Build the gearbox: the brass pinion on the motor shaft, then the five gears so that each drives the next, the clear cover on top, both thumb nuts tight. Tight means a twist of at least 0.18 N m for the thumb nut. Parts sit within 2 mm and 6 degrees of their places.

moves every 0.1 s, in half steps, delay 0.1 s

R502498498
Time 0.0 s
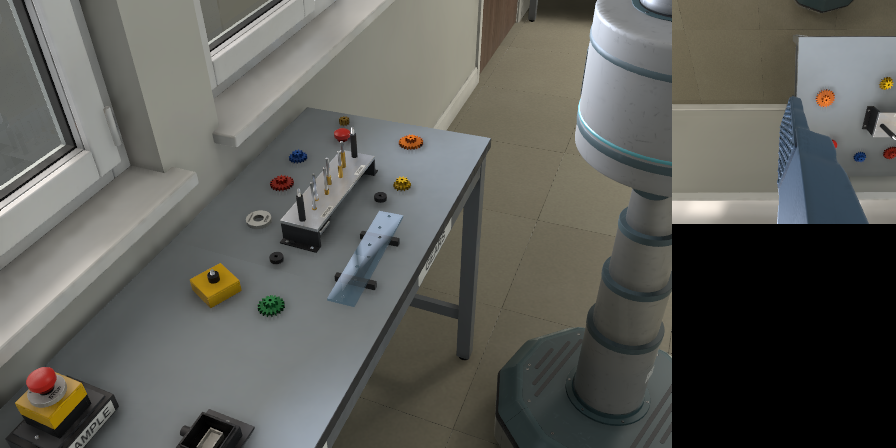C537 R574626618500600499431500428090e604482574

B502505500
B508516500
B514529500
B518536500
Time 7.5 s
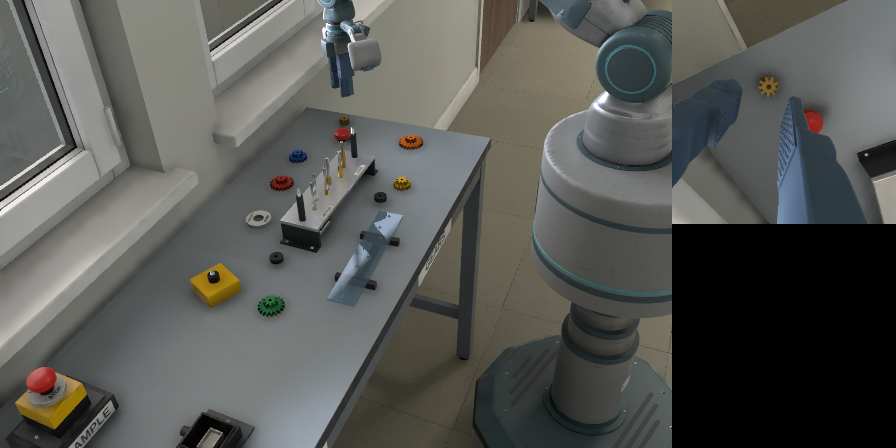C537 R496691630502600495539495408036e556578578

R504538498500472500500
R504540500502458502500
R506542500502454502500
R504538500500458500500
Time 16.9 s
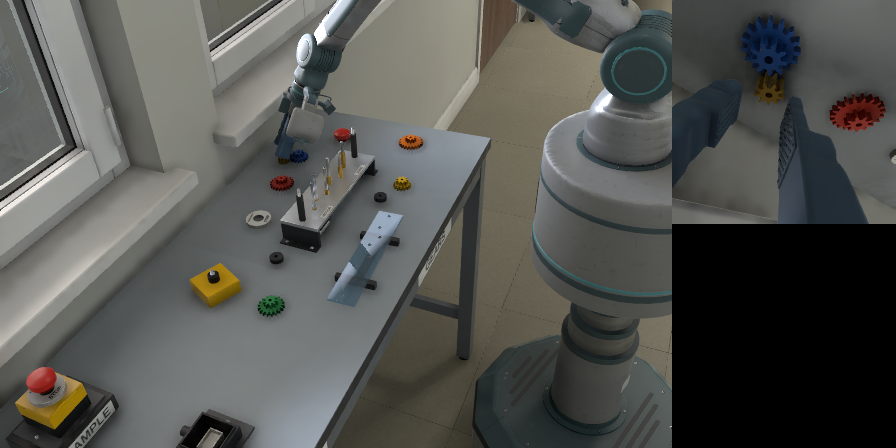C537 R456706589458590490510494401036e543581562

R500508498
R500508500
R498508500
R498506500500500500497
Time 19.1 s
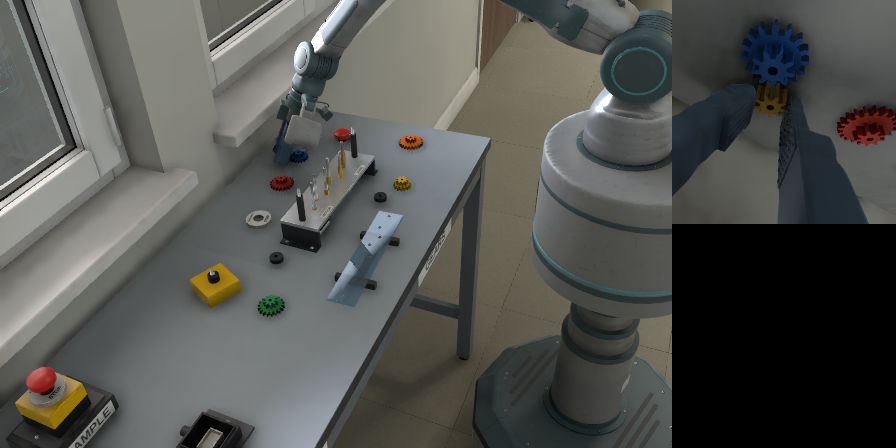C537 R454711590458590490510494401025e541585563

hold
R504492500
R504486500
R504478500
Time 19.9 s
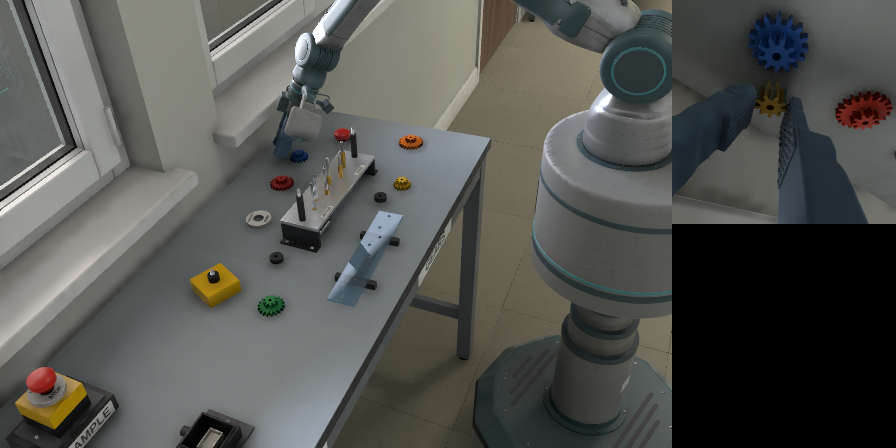C537 R455705591458590491508494401025e543581563

R541484547500522500500
R550492561500528500500
R556502567500532500500
R556512565500528500500
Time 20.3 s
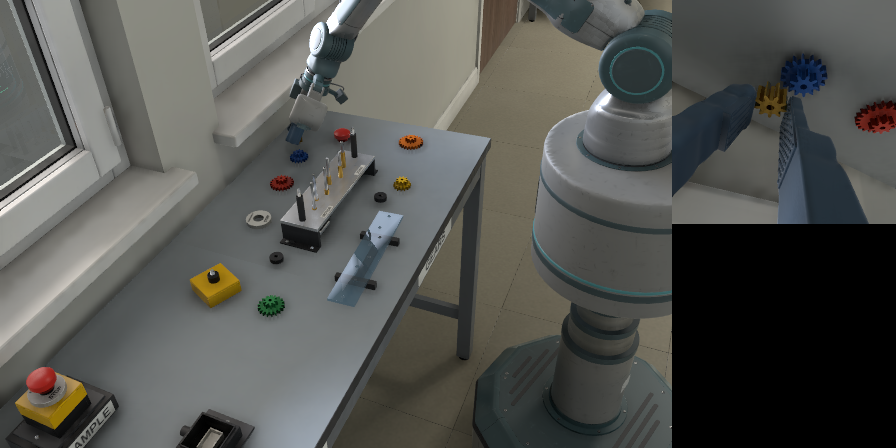C537 R464703601457590498492494401025e548577566

R550518557500520500500
R535524541500510498500
R523526523
R512520510
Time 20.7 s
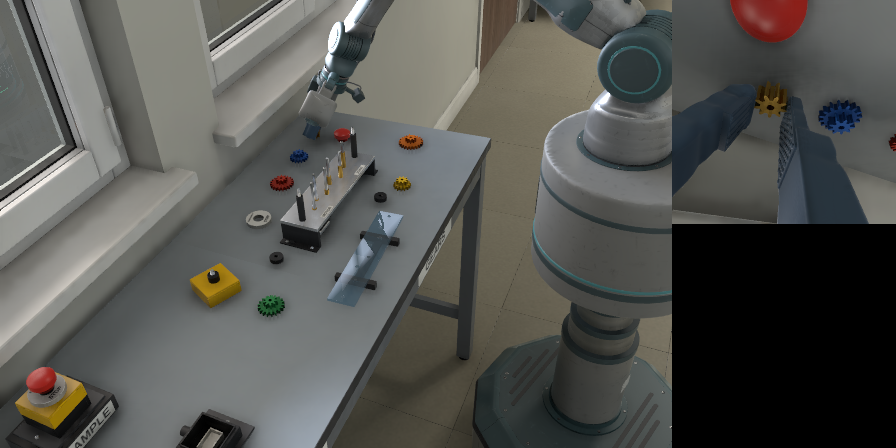C537 R472707611457590502480493402025e551577571

R506512502
R502506498
R502502498500502502500
hold
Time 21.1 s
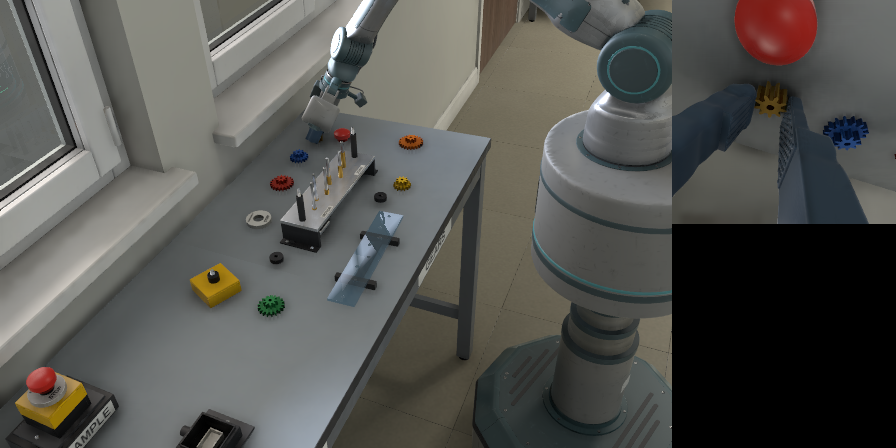C537 R473710612457590503480493402025e551579573

hold
hold
R502498500500500500510
R502498498500500500507
hold
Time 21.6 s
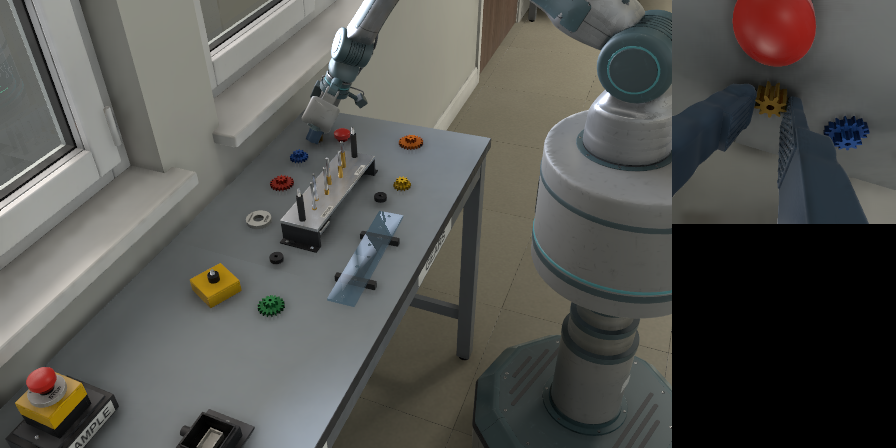C537 R473710612457590503479493402025e551579573

hold
R502496500500500500504
R502496498
R500496496
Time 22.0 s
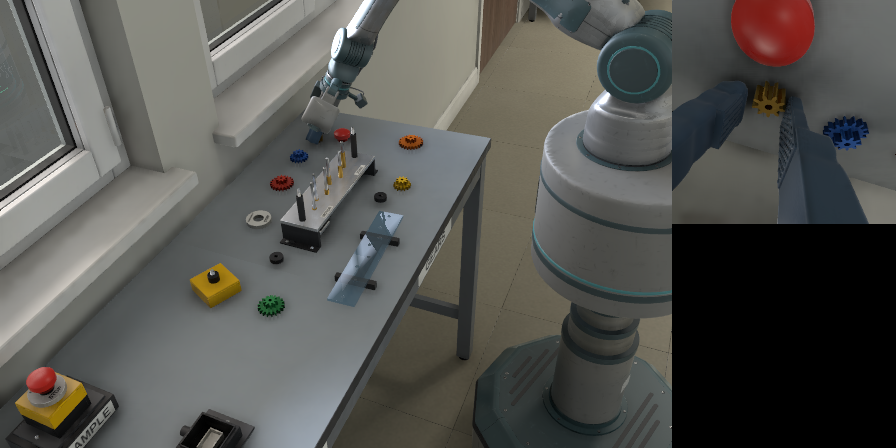C537 R473711612457590503479493402032e551579573

R500494494
R502490494500498498500
R506488496498498492500
R508488498498496482500
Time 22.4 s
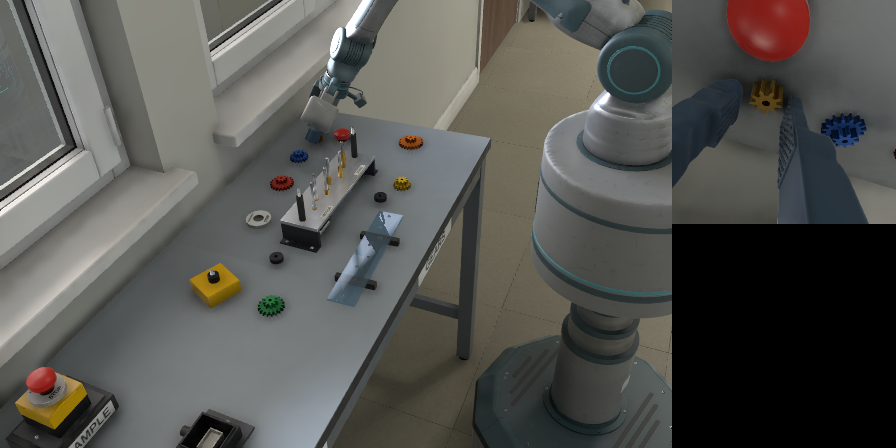C537 R473710611457590503479493402036e551579572

R512490498495488470500
R514494498497480462500
R516496500499470458500
R516496500501464460500
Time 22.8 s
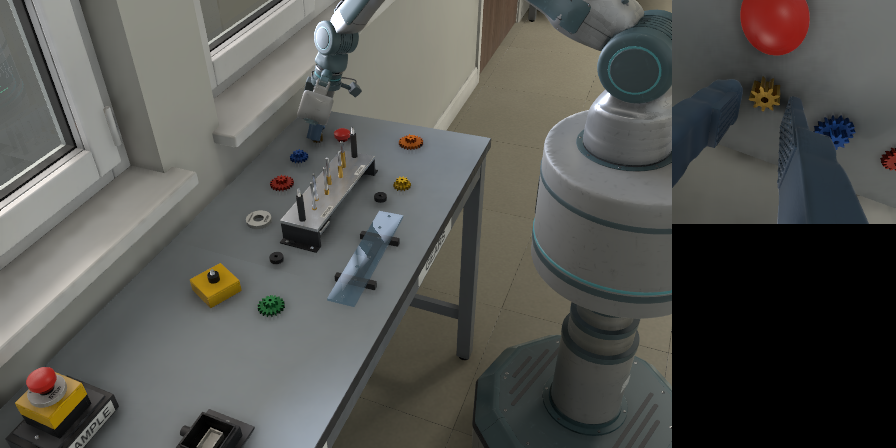C537 R474708611471596498484493401036e549581571

R514496500501468468500
R510496498501476480500
R506498498502486490500
hold
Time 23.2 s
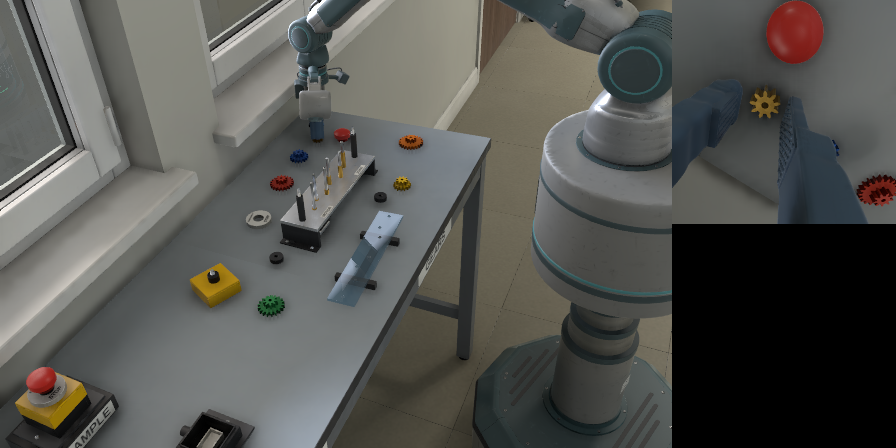C537 R477708611497600494505495400036e544589571

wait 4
R502498498
hold
hold
hold
R502498500
R502500502
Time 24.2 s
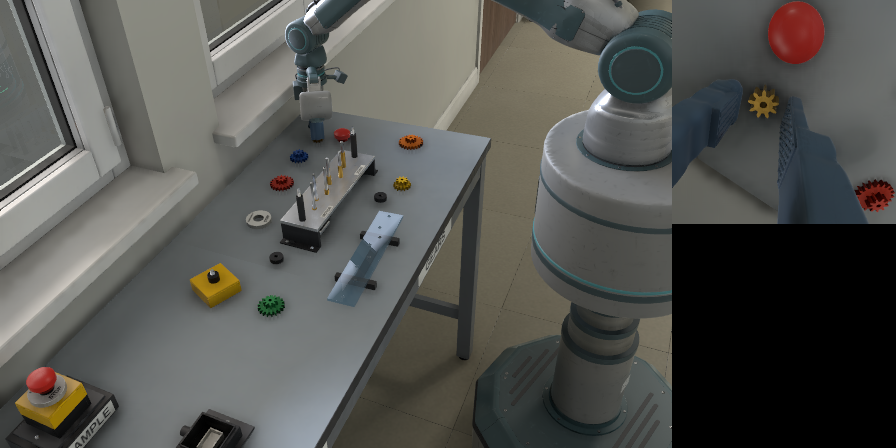C537 R477708611500600495509495401036e543590570

R502504502500500498500
R502506502
R502508500
R502508500
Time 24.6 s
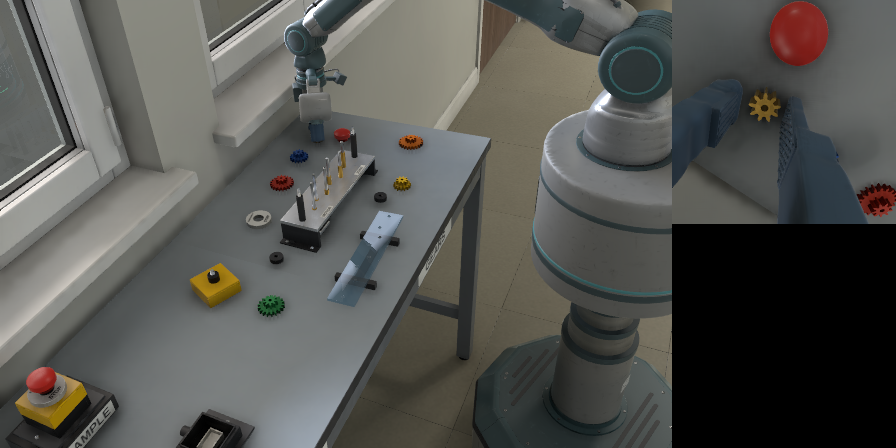C537 R477710611501600495509495401036e543592571

R502508500
R502508502500500502497
R502508502
R504508502500500500500
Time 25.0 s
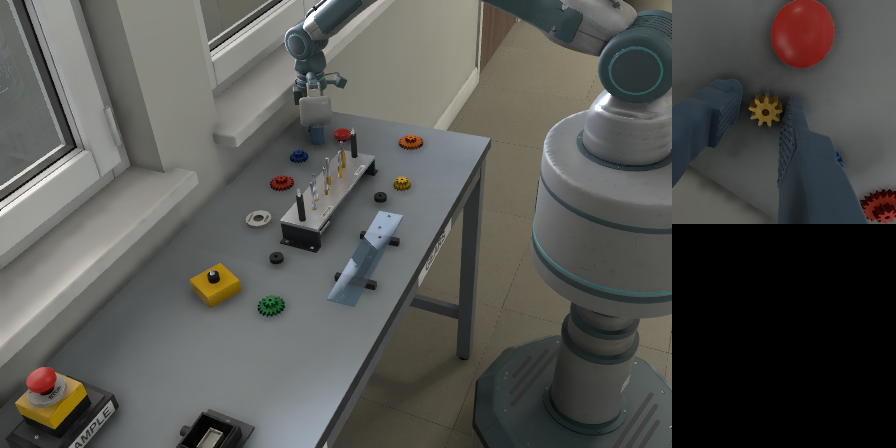C537 R477712611500600495509495401035e543593571

R502504502
hold
hold
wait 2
R502500502500500500495
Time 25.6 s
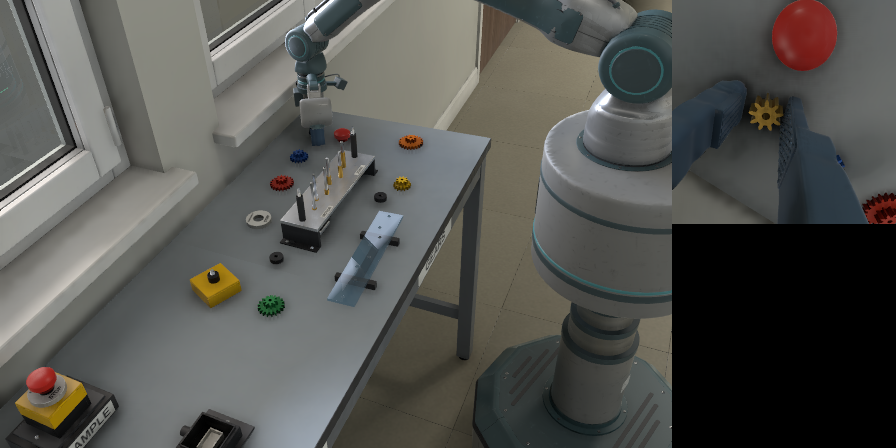C537 R477713611501600495509495401033e542594571

R502498504500500500487
hold
hold
hold
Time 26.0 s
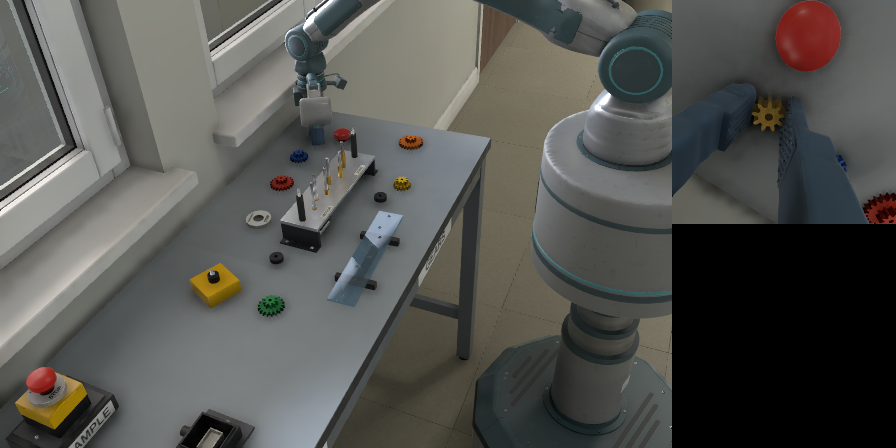C537 R477713612501600494509494401025e542595572

R502498500500500500492
hold
hold
R502480500
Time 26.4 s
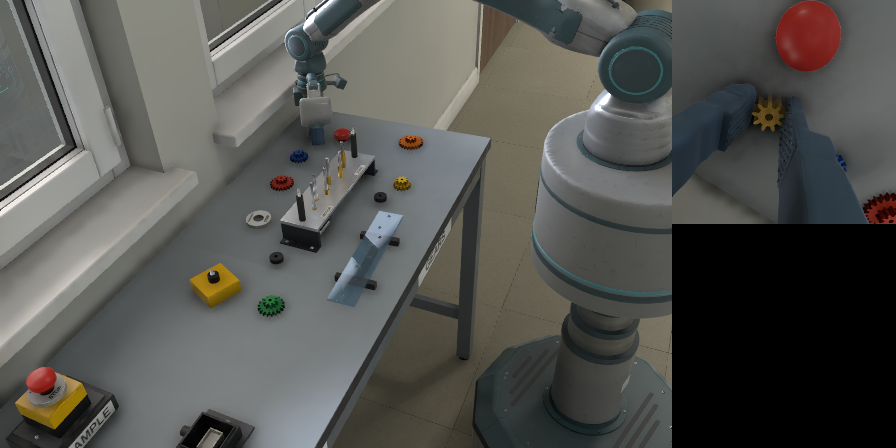C537 R477713612501600494509494401025e542595572

R502458500502498500500
R502428496500490502500
R504410488500482500500
R503396474500476500500
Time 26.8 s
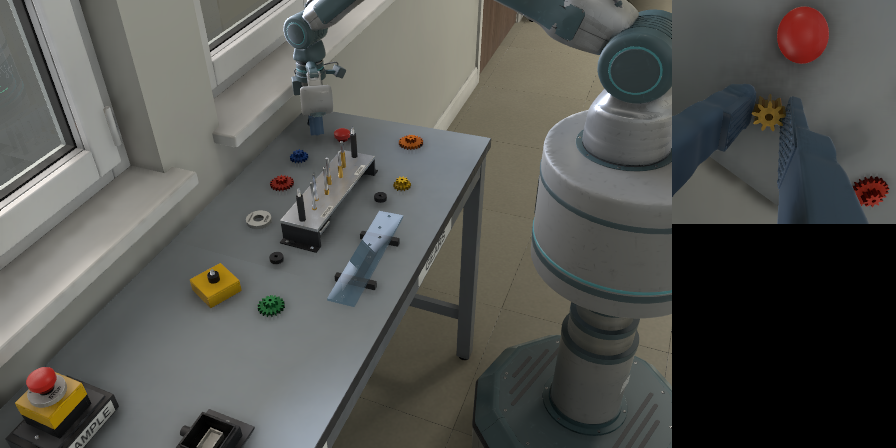C537 R477703612500600495514495401025e544589571

R505398456500470498500
R506408434500468498500
R506424418500468498500
R505442402500468500500
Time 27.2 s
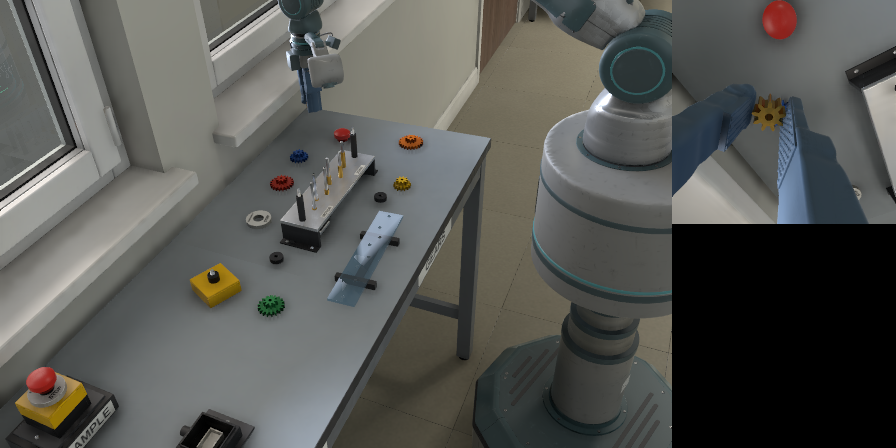C537 R477685603501600495532495405025e548574563

R505458394498468500500
R505474390498468498500
R505486388498468498500
R507494386498468500500
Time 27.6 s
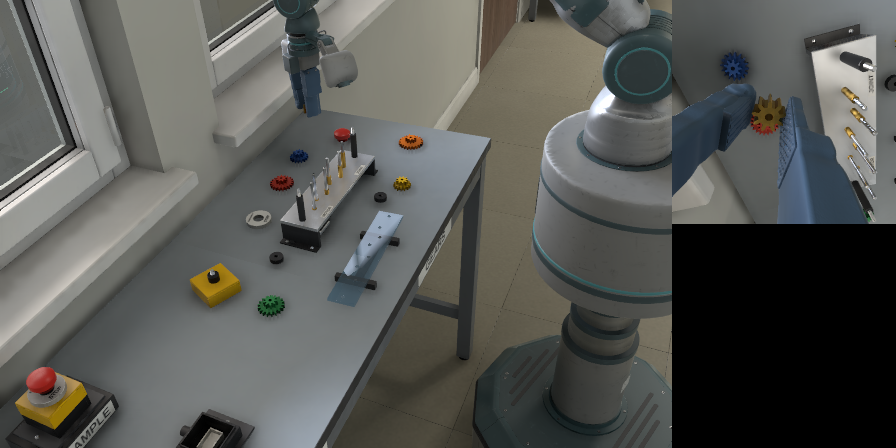C537 R477676579503600496556495417025e550562551

R507496386498468500500
R507496386498470500500
R505496386500470500500
R507498386500468500500
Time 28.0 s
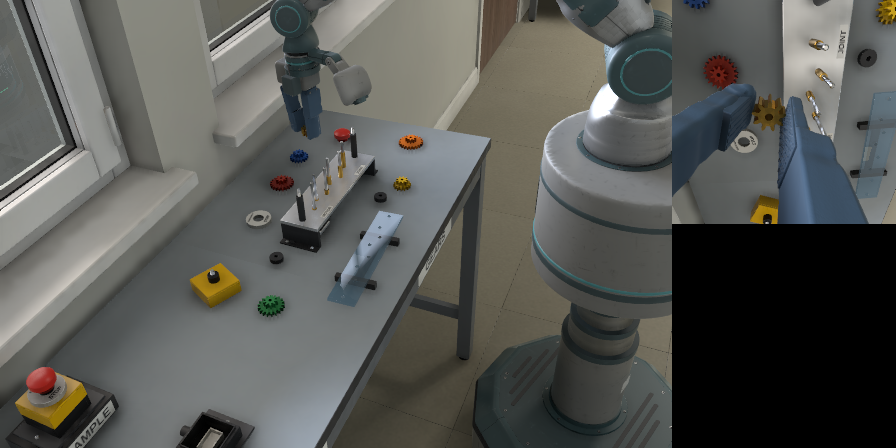C537 R478676555504600497573495432025e551557539

R507496388498468500500
R507500400498472500500
R506502414498478500500
R504510442498486500500
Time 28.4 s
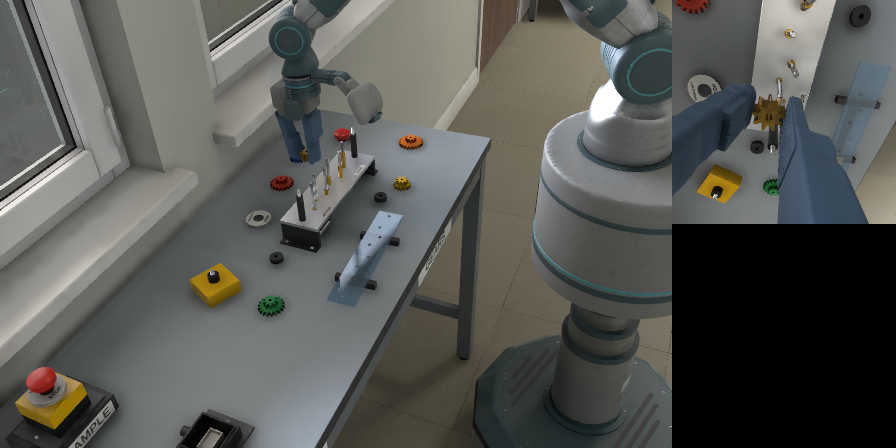C537 R478676533504600498586495449025e551554527

R503514468498492500500
R502512488
hold
hold
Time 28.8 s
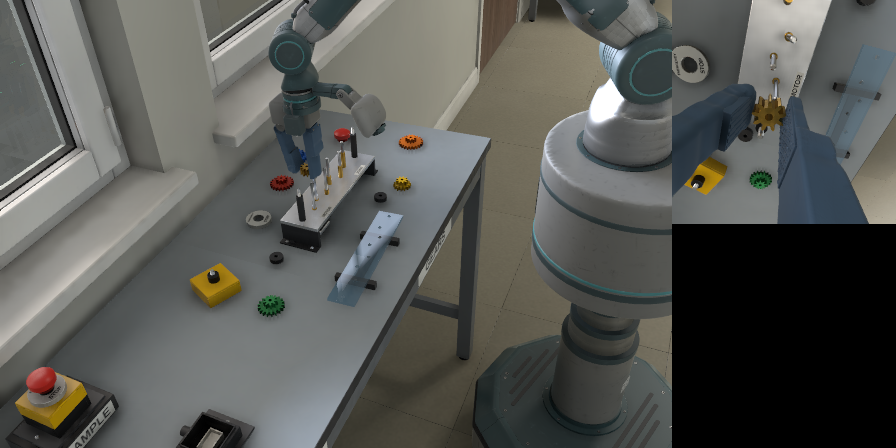C537 R478679527505600497589495454025e550555523

hold
hold
R504496502
hold
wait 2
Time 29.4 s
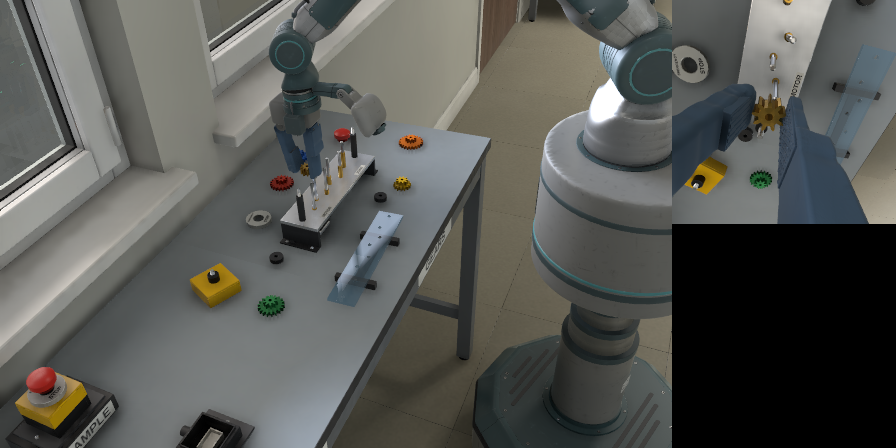C537 R478679527505600497588495454025e550555523

R504500500
R504504500
R506508500
R506508500
R506508498
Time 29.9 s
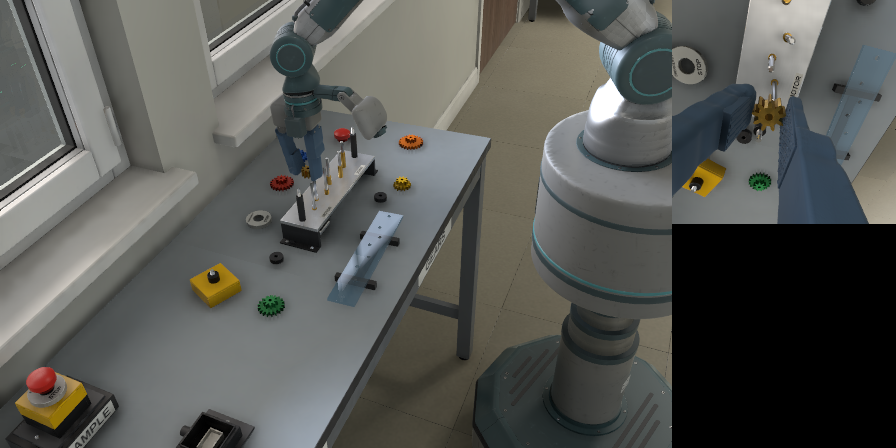C537 R479680527505600497588494454025e550555523

R506508498
R506508498502498500500
R506506500
R504508500
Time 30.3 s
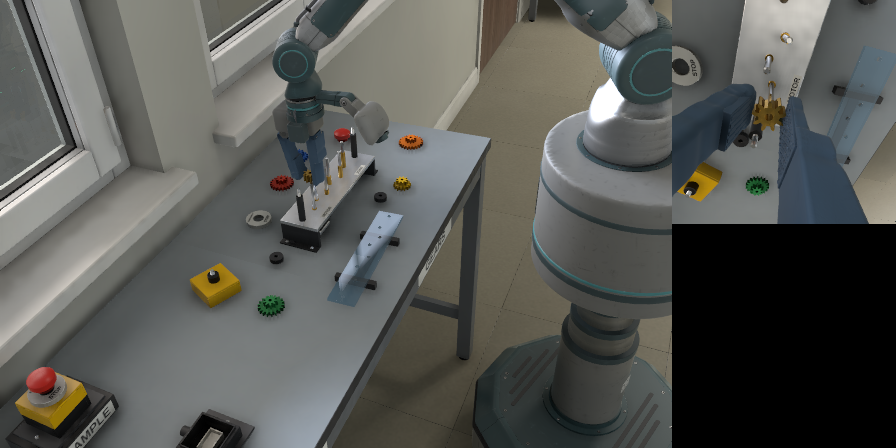C537 R479683526505600498589495454025e549556523

R504508500
R502508500
R502508500
R502510502
